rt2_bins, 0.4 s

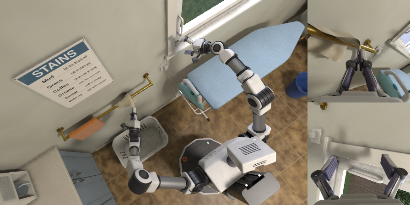R 732 -124 1353, 78 46 -42, 36 21 91, 96. L 662 314 1084, 87 -50 -1, -41 -72 56, 2. Camera 257 305 2252, 30 -11 -95, -55 -83 -8

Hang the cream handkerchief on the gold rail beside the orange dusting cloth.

0 128 128 128 128 128 128 1 133 128 82 99 135 128 255
